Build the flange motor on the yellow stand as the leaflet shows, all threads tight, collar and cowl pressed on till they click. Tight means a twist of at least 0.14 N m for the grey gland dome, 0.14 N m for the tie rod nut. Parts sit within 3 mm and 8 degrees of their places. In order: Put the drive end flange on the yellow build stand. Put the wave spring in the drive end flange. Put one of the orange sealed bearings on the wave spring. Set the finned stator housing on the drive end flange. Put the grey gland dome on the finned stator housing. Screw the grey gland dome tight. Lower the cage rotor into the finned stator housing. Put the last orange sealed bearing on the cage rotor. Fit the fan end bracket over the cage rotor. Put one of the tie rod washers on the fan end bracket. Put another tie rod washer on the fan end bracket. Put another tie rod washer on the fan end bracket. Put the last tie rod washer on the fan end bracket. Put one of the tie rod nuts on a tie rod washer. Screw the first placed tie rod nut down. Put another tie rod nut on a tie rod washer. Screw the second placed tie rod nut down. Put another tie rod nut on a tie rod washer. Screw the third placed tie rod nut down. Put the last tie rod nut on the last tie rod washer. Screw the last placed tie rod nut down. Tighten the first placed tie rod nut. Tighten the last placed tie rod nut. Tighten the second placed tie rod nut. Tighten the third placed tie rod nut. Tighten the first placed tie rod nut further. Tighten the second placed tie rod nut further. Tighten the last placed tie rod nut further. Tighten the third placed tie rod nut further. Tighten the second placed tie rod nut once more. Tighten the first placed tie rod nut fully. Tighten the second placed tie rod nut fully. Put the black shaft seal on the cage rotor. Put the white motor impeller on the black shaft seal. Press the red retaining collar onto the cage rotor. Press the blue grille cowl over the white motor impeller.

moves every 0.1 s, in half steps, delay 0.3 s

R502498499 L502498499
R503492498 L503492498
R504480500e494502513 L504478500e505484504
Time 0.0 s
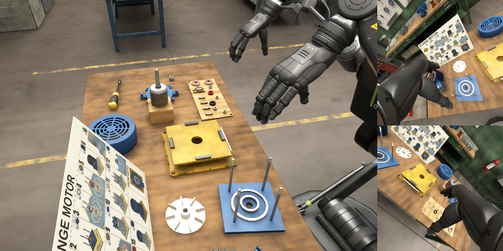C539 R552609476503600499408503460096t515488623i521606624m504606625r487607622l472604602e636563536 L548584371497600499593503536096t515512623i521394624m504394625r487393622l472396602e604581322

R504462500499500503500e489494520 L507462500499500503500e509468508
R504448500e487480521 L508448502e511458512
R506442499e484472516 L507442500e509458516
R503442498e482470513 L503442498e507458519
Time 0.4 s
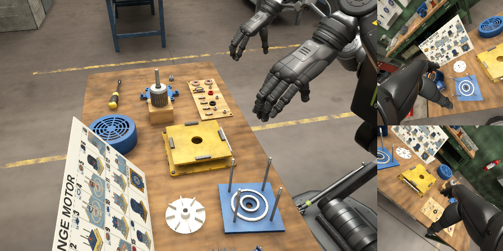C539 R552607476504600498408503460096t515488623i521606624m504606625r487607622l472604602e635563536 L548581371497600499593503536096t515512623i521394624m504394625r487393622l472396602e604580322

R501446497e485468511 L500448496e507460517
R499454498e487468510 L498454497e508462514
R501458497e489468509 L499458498e507464512
R501456497e489468509 L502458499e507464512
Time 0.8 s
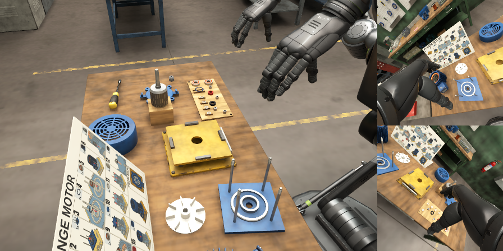C539 R553594476503600498408502460096t515488623i521606624m504606625r487607622l472604602e632556540 L549568371496600498593504536096t515512623i521394624m504394625r487393622l472396602e607569326

R501452497e488466507 L502456499e505462513
R499452498e487468505 L500454496e505462513
R499456498502500499500e487470505 L500458496502500499500e504464511
R500464496e487476505 L498466497e503468510
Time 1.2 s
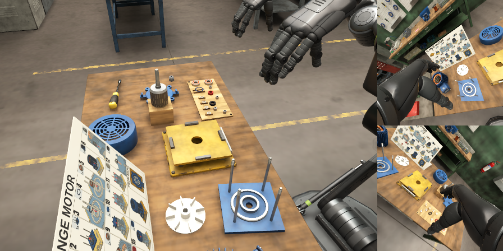C539 R553585476503600498408502460096t515488623i521606624m504606625r487607622l472604602e629550542 L549559371496600498593504536096t515512623i521394624m504394625r487393622l472396602e608561328

R500476496e490482506 L499480498e503478505
R501490497e493494504
L501498497
hold
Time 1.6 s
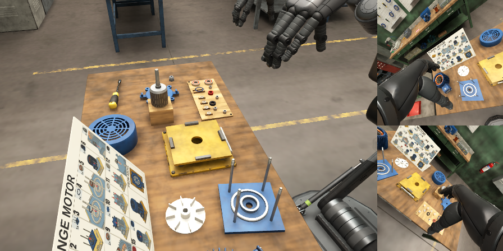C539 R553578476503600499408502460096t515488623i521606624m504606625r487607622l472604602e627545543 L548553371497600499593503536096t515512623i521394624m504394625r487393622l472396602e609556330

R501496497
hold
B500498499
B501492496
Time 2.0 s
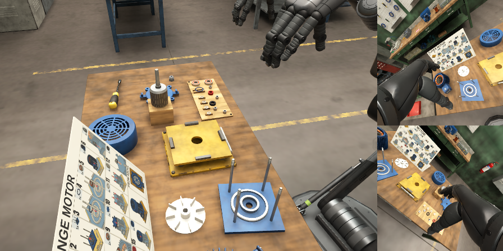C539 R552578476503600499408502460096t515488623i521606624m504606625r487607622l472604602e626544543 L548553371497600499593504536096t515512623i521394624m504394625r487393622l472396602e609555330

B502481492
B503470487
B503460482
B503452478
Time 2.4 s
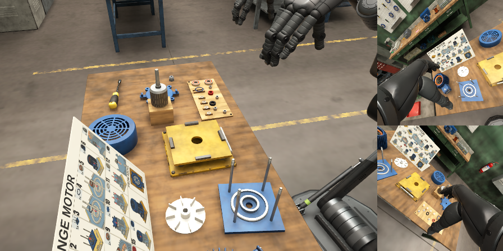C539 R552578477503600499408502461096t515488623i521606624m504606625r487607622l472604602e626544545 L547552373496600499593504535096t515512623i521394624m504394625r487393622l472396602e608555331

B504446476
B504444475
B504444474
B503447475
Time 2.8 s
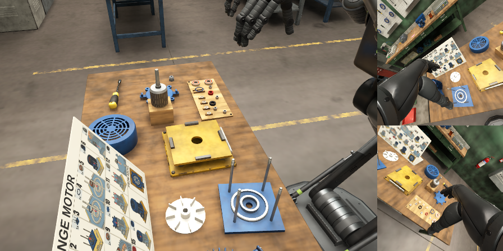C539 R548578500503600499406502466096t515488623i521606624m504606625r487607622l472604602e626544560 L537552396496600499595504530096t515512623i521394624m504394625r487393622l472396602e597555348

L504498495500500500500 B503452478
L505498493 B503459482
B503469486
B502480491
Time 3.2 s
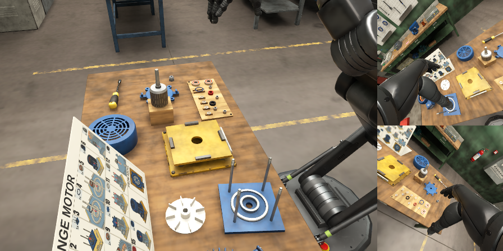C539 R545578532503600498404502473096t515488623i521606624m504606625r487607622l472604602e627544589 L526552429497600499597503523096t515512623i521394624m504394625r487393622l472396602e581555379

B501491496
hold
hold
hold
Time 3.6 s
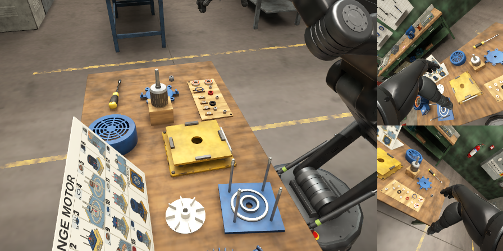C539 R544578544503600498403502476096t515488623i521606624m504606625r487607622l472604602e628544597 L522552442497600499598503520096t515512623i521394624m504394625r487393622l472396602e576555389

hold
hold
hold
hold
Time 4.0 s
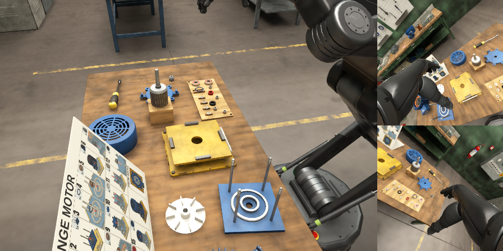C539 R544578543503600498403502476096t515488623i521606624m504606625r487607622l472604602e628544598 L522552441497600500598503520096t515512623i521394624m504394625r487393622l472396602e576555390

hold
hold
hold
hold
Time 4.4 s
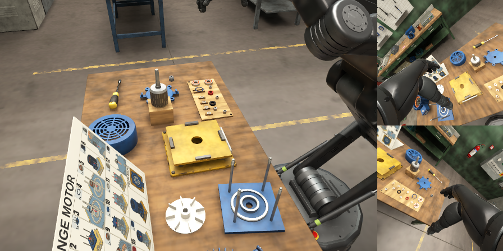C539 R544578544503600498403502476096t515488623i521606624m504606625r487607622l472604602e628544598 L522552441497600499598504520096t515512623i521394624m504394625r487393622l472396602e575555390

Li501500500r500508501l500501501
Li502500500m501500500r500538496l502520507
Li502500500m502500500r502563471l505552498
Lr502554450l507563471
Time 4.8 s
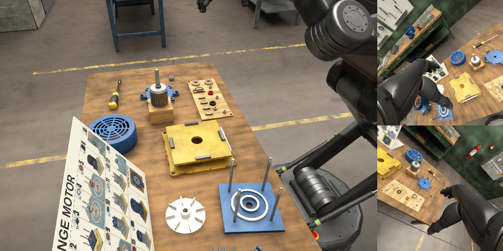C539 R544578544503600498403502476096t515488623i521606624m504606625r487607622l472604602e628544598 L522552441497600499598503520096t515512623i521394624m504394625r487395622l472396602e575555390

Lr502527451l505542452
Lr501505473l502514464
Ll500499482
Lr501500498l500499496
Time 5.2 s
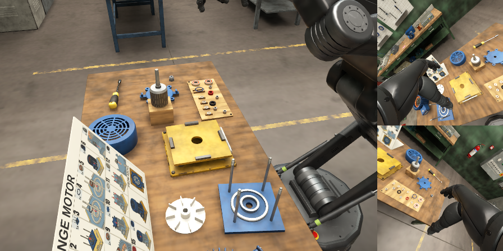C539 R544578544503600498403502476096t515488623i521606624m504606625r487607622l472604602e628544598 L522552441497600499598503520096t515512623i523394624m506394625r489459584l478458589e575555390

L503506489t500499500i501501500m500501500r500500498l500499497
L508522474l501500498e507508468
L514544453500498500500i500503501e519508433
L522566430500496500500t500497501i500502501m500503500e538508397
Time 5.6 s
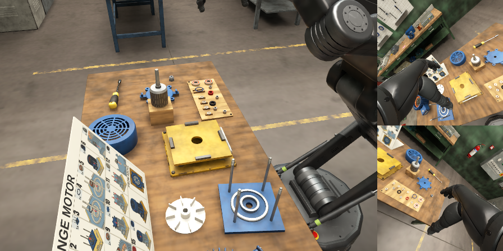C539 R544578544503600498403502476096t515488623i521606624m504606625r487607622l472604602e628544598 L522552441497600499598504520096t515512623i523395624m506394625r490460567l478461561e575555390

L525582414t500495501i500504501m500505500e553502384
L525588407502496499500t500496501m501500500e567496383
L524592405502496499500t500487503i500506502m500504501r500499499l500500499e567516397
L527598406502496499500t500497500i500501500m500503500r500499500l500499500e563546413
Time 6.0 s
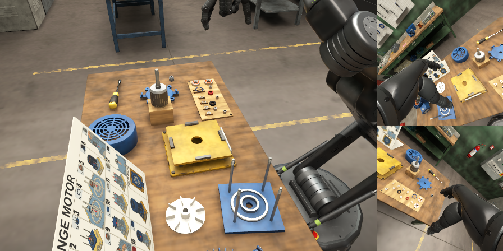C539 R544578544503600498403502476096t515488623i521606624m504606625r487607622l472604602e628545598 L526566429496600499598504521096t515509624i524398625m506397625r490460566l479461560e583557371

L527600406t500497500i500503500m500504500l500499500e567562420
L524596405500496500500i500501499m500504500r500500501l500500501e570558430
L520596403499496498500t500498499i500504498m500505500e574552437
L517590405500496500500t500497500
